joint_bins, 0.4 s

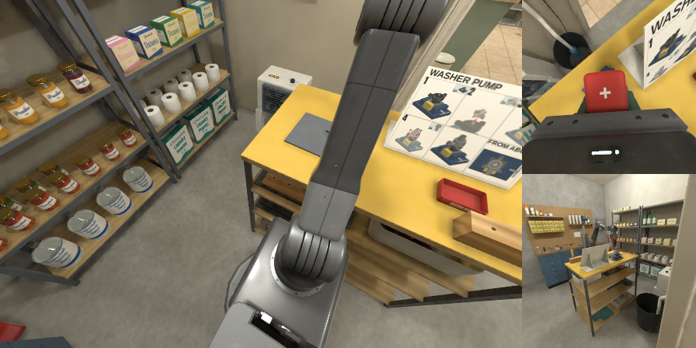R joints -8 42 52 -17 69 47, 748 -28 1155, 32 -23 -92, -58 -82 0, 42. Torso joints 487. Base. Head 29 54. Camera -103 35 1518, 51 28 -81, 48 -88 0

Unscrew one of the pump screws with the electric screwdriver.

130 152 78 131 153 118 67 128 128 128 128 128 128
